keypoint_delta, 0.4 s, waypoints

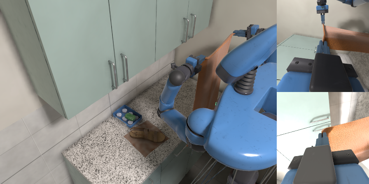R 568 668 1290, -72 24 65, 18 97 -16, 3. L 312 671 1029, 67 0 74, 0 100 0, 3. Camera 2271, -2 66 75, 100 3 0

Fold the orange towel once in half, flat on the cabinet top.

R496514505501503502499494503 L495512503499498501499507502
